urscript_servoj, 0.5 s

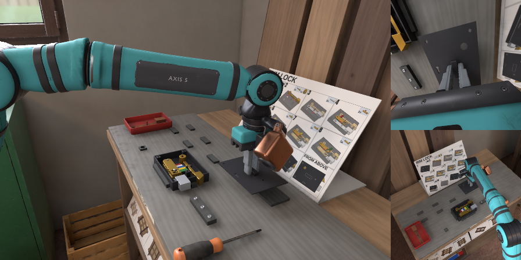R joints 13 22 78 0 80 75, 855 -184 83, 0 0 -100, 100 4 0, 14. Camera 464 -708 478, 37 84 -41, 92 -40 0
servoj([0.2290, 0.3793, 1.3530, 0.0040, 1.4014, 1.3035])
rq_move(223)

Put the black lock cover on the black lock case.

servoj([0.1617, 0.2490, 1.5284, 0.0050, 1.3589, 1.3697])
rq_move(255)
